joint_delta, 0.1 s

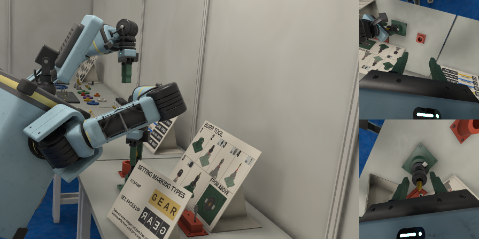R joints -26 146 66 119 113 -74 129, 419 -135 132, 1 0 -100, 80 60 0, 54. L joints 151 17 -79 65 -60 114 -138, 499 88 391, -5 -16 -99, 31 94 -16, 55. Torso joints 376. Camera -438 -1363 634, 63 74 -22, 77 -63 9

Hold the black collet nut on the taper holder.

R481495522500490486254500
